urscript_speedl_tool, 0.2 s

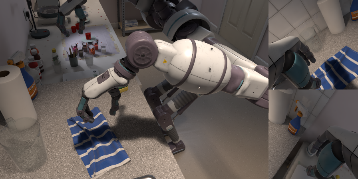R -279 460 998, 0 100 0, -95 0 -31, 40, tips 21 28 153, 30 88 155, 6 88 155. L -100 514 517, -1 100 -1, 96 2 28, 50, tips 21 -23 154, 30 -93 155, 6 -93 154. Camera 832, 1 63 78, 100 -1 0

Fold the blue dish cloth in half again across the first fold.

speedl(in_tool([0.234, 0.002, 0.046, 0.00, 0.01, -0.30]), a=5) # right
rq_move(165) # right
set_thumb([0.000, 0.000, 0.000]) # right
set_index([0.000, 0.000, 0.000]) # right
set_middle([0.000, 0.000, 0.000]) # right
speedl(in_tool([-0.099, 0.042, 0.049, 0.03, 0.00, 0.01]), a=5) # left
rq_move(157) # left
set_thumb([0.001, 0.000, 0.000]) # left
set_index([0.000, 0.002, 0.000]) # left
set_middle([0.000, 0.003, 0.000]) # left
